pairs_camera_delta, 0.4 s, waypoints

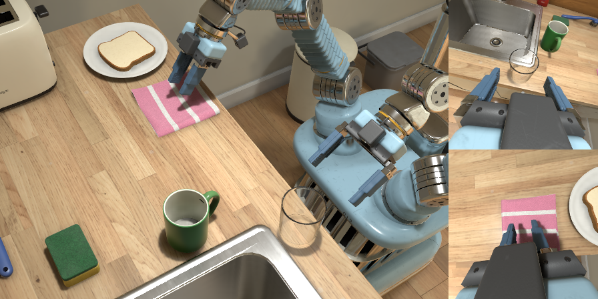R -92 -142 1194, -47 77 43, -58 -64 50, 34. L 197 51 980, -70 71 10, -58 -64 50, 94. Camera 1813, 3 -63 -77

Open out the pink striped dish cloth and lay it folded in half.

R: position x=-33 y=-27 z=+61 rotation rx=+5.4 ry=+9.6 rz=-1.3 | L: position x=+0 y=+0 z=+0 rotation rx=+0.0 ry=+0.0 rz=-0.1
